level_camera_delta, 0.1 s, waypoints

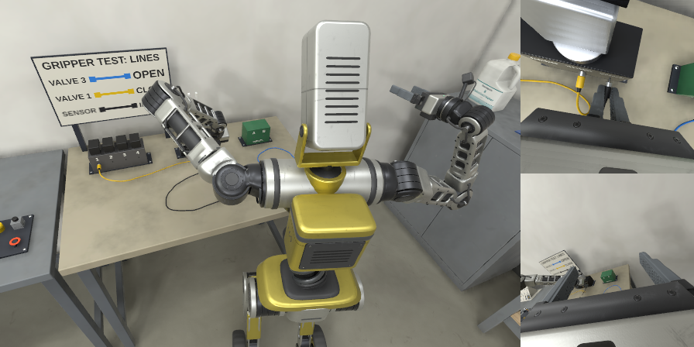R 462 409 836, -55 7 83, 82 23 53, 110. L -145 805 1012, -17 89 42, 93 0 36, 12. Base. Camera 860, 5 68 73, 100 -7 0

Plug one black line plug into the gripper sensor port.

R499500502 L497500506501500500488 B500500500
